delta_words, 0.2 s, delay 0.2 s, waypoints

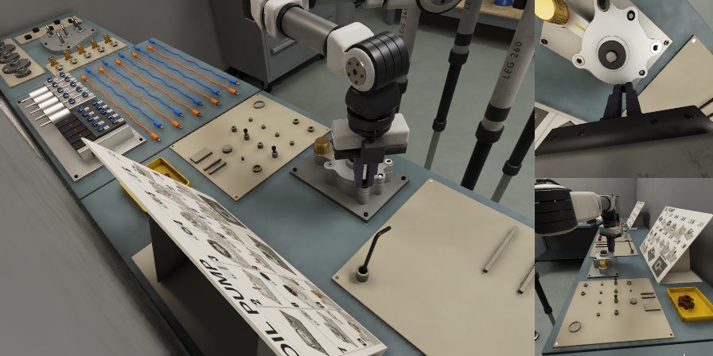R 116 462 434, 0 100 0, 100 0 0, 9. Base. Camera 527, -9 71 70, 99 13 0

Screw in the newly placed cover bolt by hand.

R left 1 cw 35 close 3 B499500500
